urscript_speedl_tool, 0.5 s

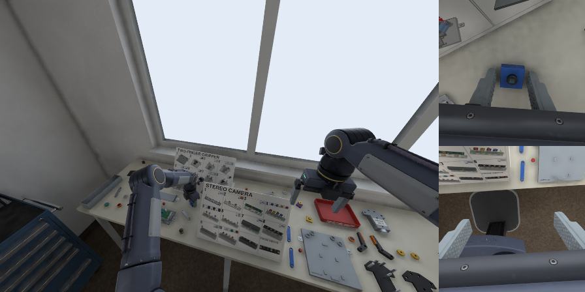R 292 401 279, 0 100 0, 97 0 -24, 110. L -169 814 576, 0 100 0, 68 0 -74, 40. Base. Camera 830, 0 55 83, 100 0 0

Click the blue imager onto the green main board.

speedl(in_tool([0.000, 0.000, 0.000, 0.00, 0.00, 0.00]), a=5) # right
rq_move(0) # right
speedl(in_tool([-0.001, 0.000, -0.001, 0.00, 0.00, 0.01]), a=5) # left
rq_move(254) # left
set_base([0.000, 0.000, 0.000])
